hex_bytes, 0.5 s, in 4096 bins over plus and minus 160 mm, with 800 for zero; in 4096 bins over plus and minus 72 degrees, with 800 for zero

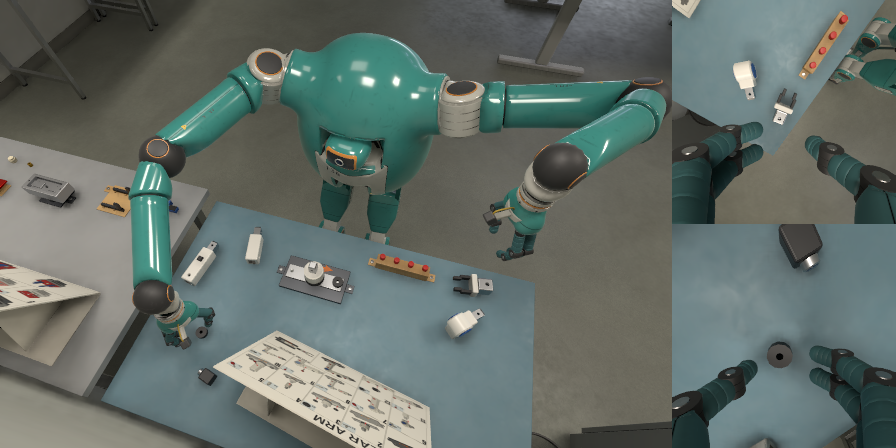R -370 915 250, 0 100 -1, -85 0 -52, 48, tips 0 -33 145, 12 32 147, -12 32 147. L 335 666 367, -1 100 1, -23 -1 97, 38, tips 0 28 145, 12 -27 147, -12 -27 146. Base. Camera 967, -1 85 52, 100 1 0

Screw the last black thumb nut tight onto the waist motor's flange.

7ED7AA90F8008008009D7800800800800800800800800800800800800800800800B2A800800800800800800800800800800800800
